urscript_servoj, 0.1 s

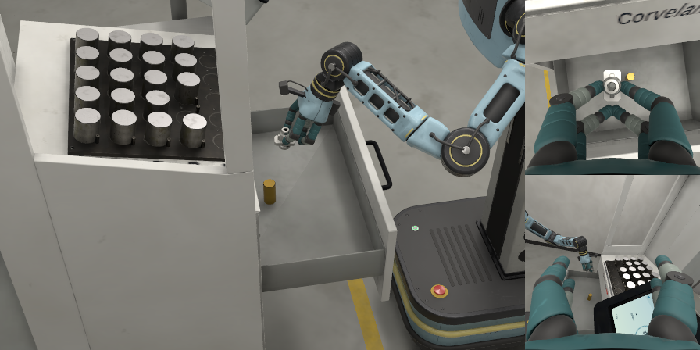R joints 56 52 -5 73 129 -92 21, 518 -314 616, 24 97 -7, 92 -21 33, 112, tips 19 -66 131, 19 66 131, -19 66 131, -19 -66 131. L joints 42 31 -42 106 36 -93 127, 553 149 264, 44 -5 -90, -14 -99 -2, 17, tips 18 16 130, 19 -18 131, -19 -5 126, -19 5 126. Torso joints 690. Camera 791 1506 1484, -9 -71 -70, -99 15 -3
servoj([0.9750, 0.9033, -0.0835, 1.2729, 2.2483, -1.6112, 0.3678]) # right
rq_move(0) # right
set_thumb([0.019, -0.066, 0.131]) # right
set_index([0.019, 0.066, 0.131]) # right
set_middle([-0.019, 0.066, 0.131]) # right
set_ring([-0.019, -0.066, 0.131]) # right
servoj([0.7352, 0.5453, -0.7401, 1.8435, 0.6233, -1.6288, 2.2101]) # left
rq_move(215) # left
set_thumb([0.018, 0.016, 0.130]) # left
set_index([0.019, -0.018, 0.131]) # left
set_middle([-0.019, -0.005, 0.126]) # left
set_ring([-0.019, 0.005, 0.126]) # left
set_torso([0.690])

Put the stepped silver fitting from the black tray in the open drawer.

servoj([0.9736, 0.9039, -0.0826, 1.2744, 2.2487, -1.6106, 0.3682]) # right
servoj([0.6423, 0.5569, -0.7544, 1.7270, 0.5944, -1.4839, 2.1681]) # left
rq_move(249) # left
set_thumb([0.019, -0.013, 0.115]) # left
set_index([0.019, 0.025, 0.101]) # left
set_middle([-0.019, 0.023, 0.106]) # left
set_ring([-0.019, -0.023, 0.106]) # left
